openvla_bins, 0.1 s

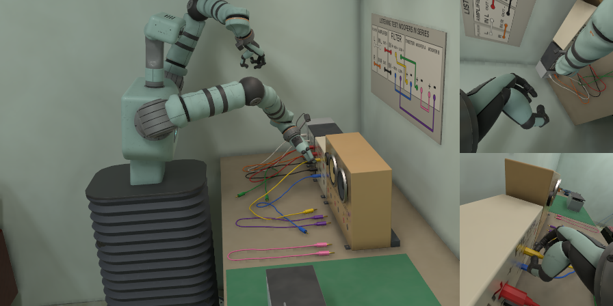R 301 34 1829, 60 76 24, -3 33 -94, 1, tips 13 29 90, 16 47 92, 5 38 53. L 72 -298 1826, -26 72 64, -93 -1 -37, 11, tips 14 -22 90, 15 -56 92, 6 -36 62. Base. Camera 1562, -9 -94 -33

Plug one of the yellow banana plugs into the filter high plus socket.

127 127 128 128 128 128 7 128 128 128 129 129 128 128 128 128 128 128 128 128 128 128 37 128 128 128 128 128 128 128 128 128 128 128 128
